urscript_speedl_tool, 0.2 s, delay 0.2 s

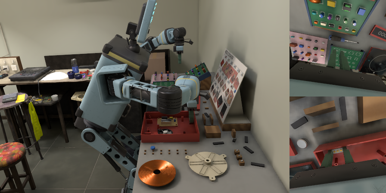R 206 639 1146, 1 100 0, -7 0 -100, 31. L 223 476 1716, -1 100 0, -10 0 -100, 12. Base. Camera 673, -3 39 92, 100 7 0

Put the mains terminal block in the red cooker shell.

speedl(in_tool([-0.001, 0.000, 0.016, 0.00, 0.00, 0.00]), a=5) # right
rq_move(255) # right
speedl(in_tool([0.000, 0.000, 0.000, 0.00, 0.00, 0.00]), a=5) # left
rq_move(227) # left
set_base([0.000, 0.000, 0.00])
